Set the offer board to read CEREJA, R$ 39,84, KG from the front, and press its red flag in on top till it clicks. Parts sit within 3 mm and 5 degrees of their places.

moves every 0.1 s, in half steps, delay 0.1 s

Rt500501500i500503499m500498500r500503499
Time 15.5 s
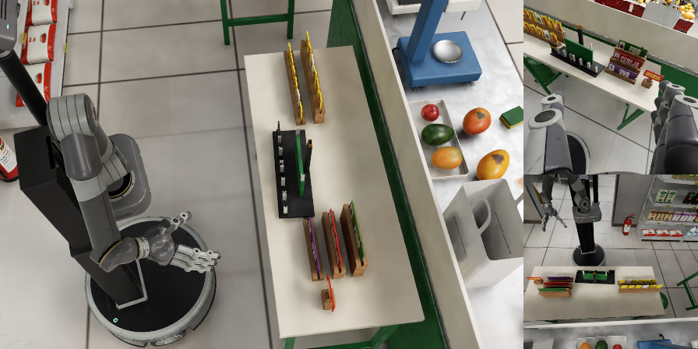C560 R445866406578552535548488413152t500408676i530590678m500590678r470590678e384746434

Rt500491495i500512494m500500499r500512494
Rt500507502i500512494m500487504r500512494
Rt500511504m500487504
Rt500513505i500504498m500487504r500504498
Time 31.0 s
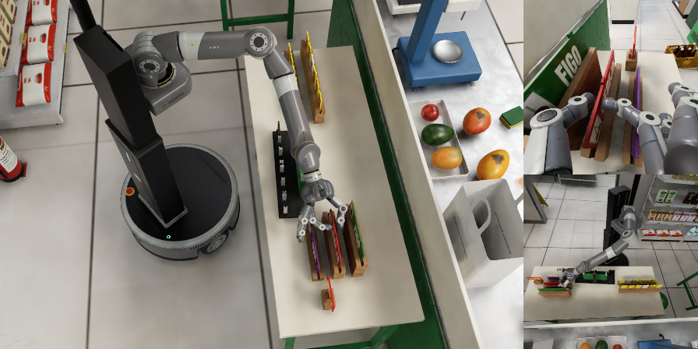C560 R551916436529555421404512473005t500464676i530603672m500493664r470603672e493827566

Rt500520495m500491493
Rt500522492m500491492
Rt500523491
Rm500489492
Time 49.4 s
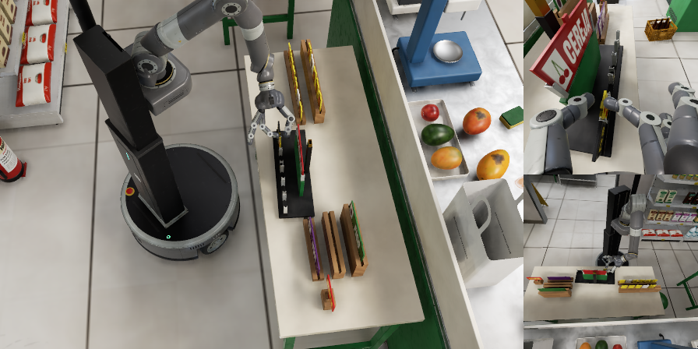C560 R507913533519563425402509483015t500459676i530603672m500498669r470603672e469775568

R528478560e498498528
R537484580496498499500e507510542
R543490588496496499500e514518549
R545492592496496499500e514522552
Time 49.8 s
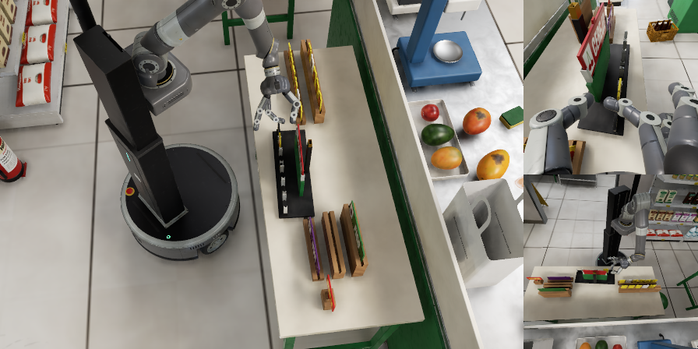C560 R515909550521562424402510482015t500459676i530603672m500498669r470603672e470776576

R545490592494496497500e513524553
R545488595494494497500e511526552
R545486595496494499500e510524551
R542482592496494499500e507524551
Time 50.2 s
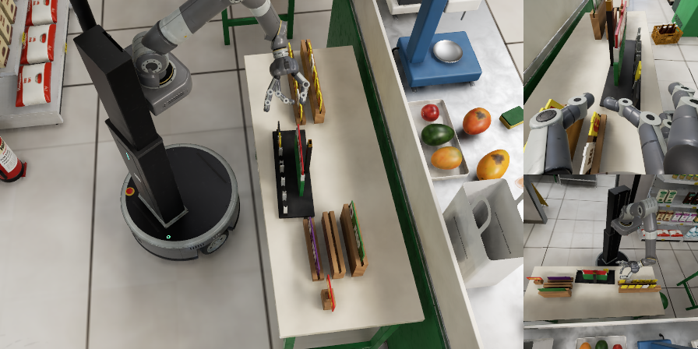C560 R525906571524559423403510478015t500459676i530603672m500498669r470603672e472781587

R543480591494494497500e506526549
R543480591494494497500e504528548
R543478591e504530548
R540482585497498497500e504530545
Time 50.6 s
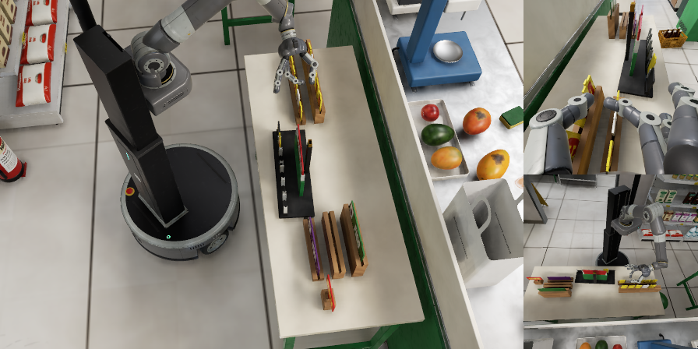C560 R535901591527556421404510474015t500459676i530603672m500498669r470603672e473787598

R539488578e505534541
R531498563499498499500
R522506546
R512514522
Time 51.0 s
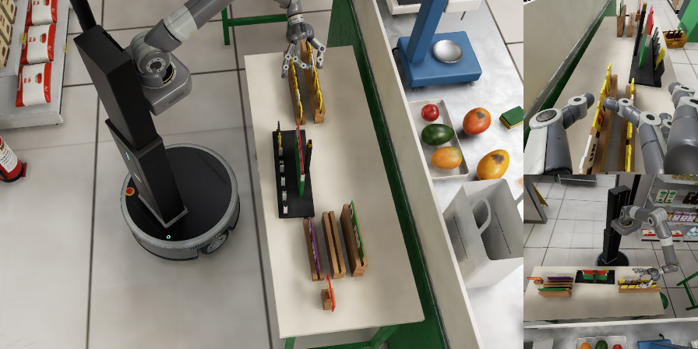C560 R541900606528554421404511474015t500459676i530603672m500498669r470603672e474795606

R504516507
R501512499
hold
hold
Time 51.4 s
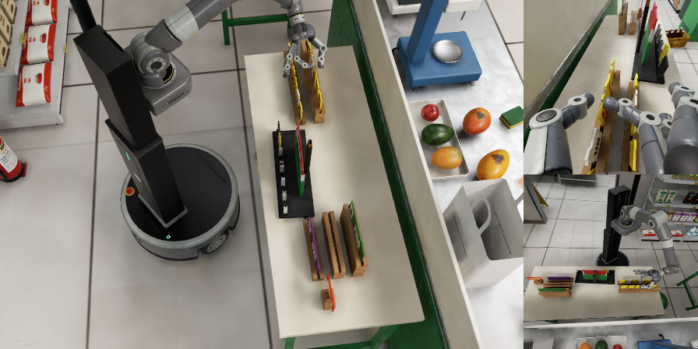C560 R542903606528554421404511473015t500459676i530603672m500498669r470603672e475797608

hold
R499516499
R497534497501498501500
R500540497
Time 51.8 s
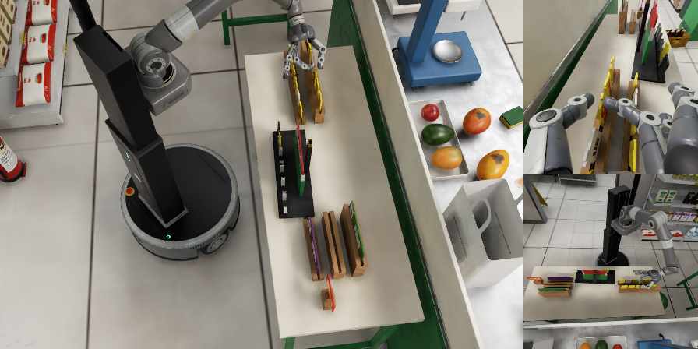C560 R542907606529555421404511473015t500459676i530603672m500498669r470603672e476799608

R503536500
R504526501e511522500
R504516501
hold
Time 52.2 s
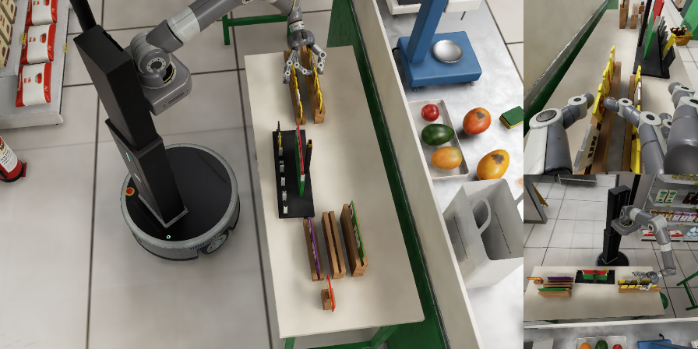C560 R543913606529555422404511473015t500459676i530603672m500498669r470603672e478804608

hold
hold
R500500500t500510502m500490493
Rt500519497
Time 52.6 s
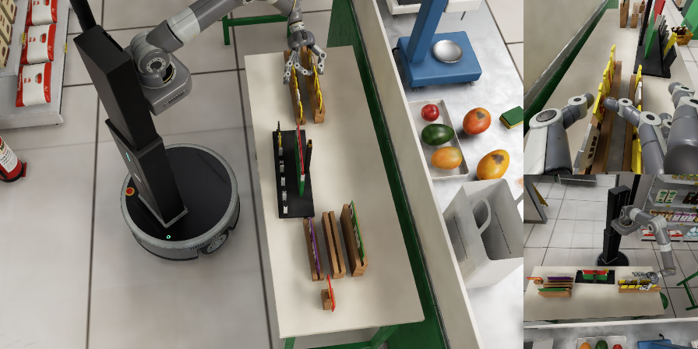C560 R543913606529555422404511472011t500461676i530603672m500496667r470603672e478804608

Rt500519496m500490493
Rt500520494m500492493
Rt500521493m500490493
Rt500521492
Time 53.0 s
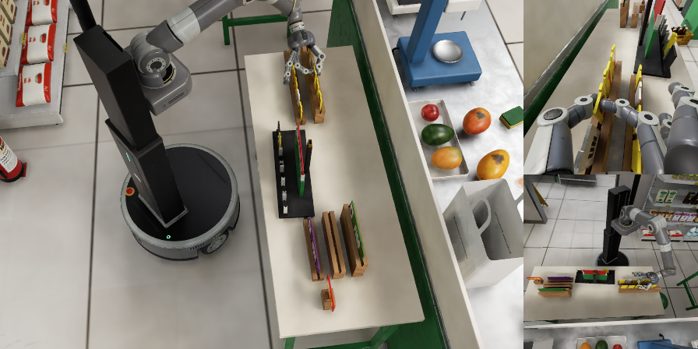C560 R543913606529555422405511472000t500471675i530603672m500493664r470603672e478804608

Rm500489492
Rm500488492
hold
Rt500519493
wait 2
R500480500
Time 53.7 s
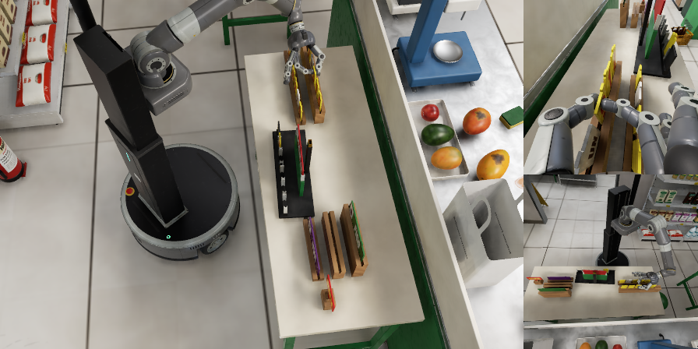C560 R543913606529555422404511472000t500472675i530603672m500493664r470603672e478804608

R499460499
R490456493
R480462484
R465474467500502500500
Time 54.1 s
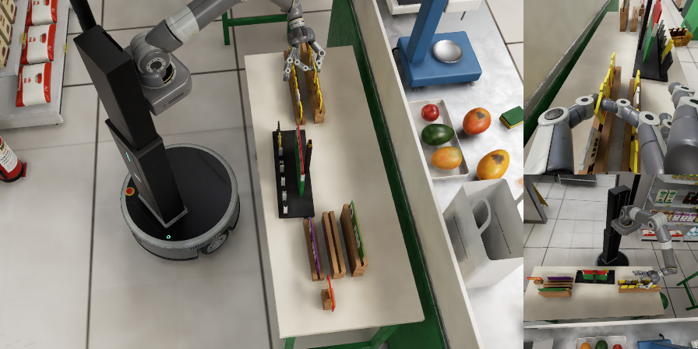C560 R541905605529555422405511472000t500472675i530603672m500494664r470603672e475796606

R451484448e485454469
R440492432e485452464
R436496422499504501500e482454464
R436498420e482458464
